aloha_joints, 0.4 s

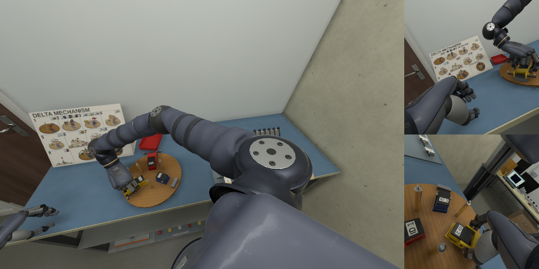R joints 79 13 -112 52 124 -89 -133, 514 -109 54, 1 -2 -100, -97 23 -1, 40, tips 14 19 124, 24 73 125, 6 74 125, -10 40 59, -21 39 54. L joints 36 31 -31 73 90 -56 -39, 613 143 101, -1 -47 -88, -68 65 -34, 20, tips 15 -30 124, 21 -64 126, 4 -64 125, -12 -65 122, -27 -67 110. Torso joints 800. Base. Head -55 46. Camera 96 -67 663, 40 -57 -72, -82 -57 0
[0.621, 0.537, -0.539, 1.280, 1.572, -0.975, -0.674, 0.21, 0.015, -0.030, 0.124, 0.021, -0.064, 0.126, 0.004, -0.064, 0.125, -0.012, -0.065, 0.122, -0.027, -0.067, 0.110, 1.381, 0.218, -1.952, 0.902, 2.171, -1.559, -2.329, 0.41, 0.014, 0.019, 0.124, 0.024, 0.073, 0.125, 0.006, 0.074, 0.125, -0.010, 0.040, 0.059, -0.021, 0.039, 0.054, 0.800, 0.000, 0.000, 0.000, -0.968, 0.798]

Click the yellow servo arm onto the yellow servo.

[0.628, 0.530, -0.540, 1.264, 1.574, -0.979, -0.681, 0.20, 0.015, -0.030, 0.124, 0.021, -0.064, 0.126, 0.004, -0.064, 0.125, -0.012, -0.065, 0.122, -0.027, -0.068, 0.110, 1.337, 0.185, -1.949, 0.822, 2.155, -1.560, -2.369, 0.26, 0.018, 0.053, 0.113, 0.021, 0.054, 0.120, 0.006, 0.055, 0.118, -0.010, 0.041, 0.059, -0.020, 0.038, 0.055, 0.799, 0.000, 0.000, 0.000, -0.967, 0.798]
